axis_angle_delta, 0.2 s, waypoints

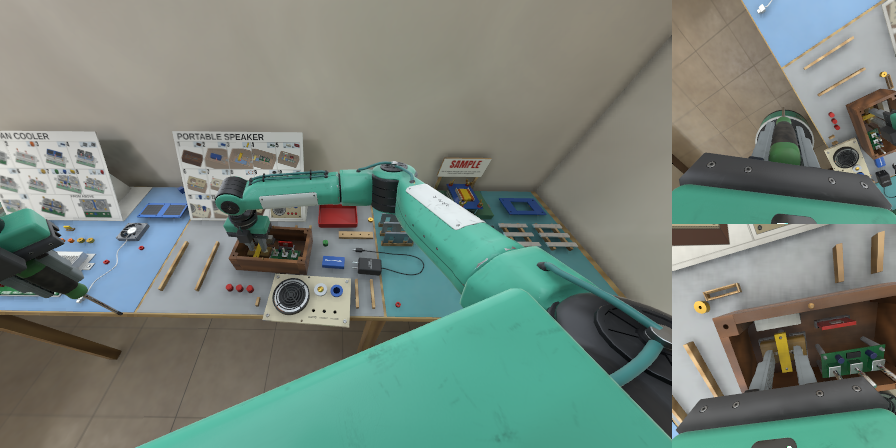R 588 62 47, 0 -1 -100, -41 -91 0, 28. L 446 344 272, 3 2 -100, 45 -89 -1, 29. Base. Head -20 49. Camera 129 -25 613, 62 -23 -75, -34 -94 0

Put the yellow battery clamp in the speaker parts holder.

right position: 0.0 0.1 -0.6; rotation: 0.45 -0.89 -0.09 0.1
left position: 0.0 0.0 0.0; gripper: 0.0
base: 0.0 0.0 0.0
head: -0.1 0.0
